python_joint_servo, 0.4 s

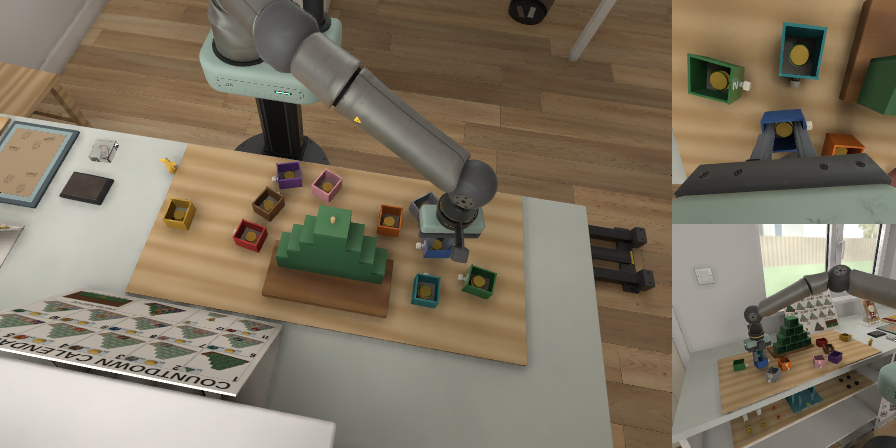R joints -30 67 45 61 -45 67 62, 471 520 51, 0 0 -100, 18 -98 0, 27. Torso joints 476. Base. Camera 855 366 819, -45 -7 -89, -18 98 2
arm.servo_j([-0.522, 1.175, 0.787, 1.067, -0.790, 1.178, 1.080])
arm.gripper.move(0.027)
torso.move(0.476)
base.move(0.000, 0.000, 0.000)

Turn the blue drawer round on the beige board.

arm.servo_j([-0.552, 1.180, 0.730, 1.050, -0.744, 1.154, 1.393])
arm.gripper.move(0.030)
